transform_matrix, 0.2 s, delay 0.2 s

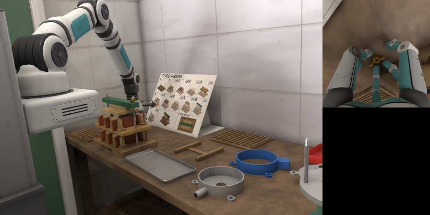R 587 322 21, 0 0 -100, -99 11 0, 37, tips 0 -27 147, 47 -15 148, 16 21 147, -16 22 147, -47 -16 149. Base. Camera -241 -822 423, 65 73 -21, 73 -67 -9
matrix: -0.111 -0.994 -0.004 0.587 -0.994 0.111 -0.001 0.322 0.001 0.004 -1.000 0.021; gripper: 0.037; thumb: 0.000 -0.027 0.147; index: 0.047 -0.015 0.148; middle: 0.016 0.021 0.147; ring: -0.016 0.022 0.147; little: -0.047 -0.016 0.149
base: 0.000 0.000 0.000

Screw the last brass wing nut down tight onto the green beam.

matrix: -0.112 -0.994 -0.002 0.587 -0.994 0.112 0.000 0.322 0.000 0.002 -1.000 0.016; gripper: 0.035; thumb: 0.000 -0.024 0.147; index: 0.043 -0.014 0.147; middle: 0.015 0.020 0.147; ring: -0.015 0.020 0.147; little: -0.044 -0.014 0.147
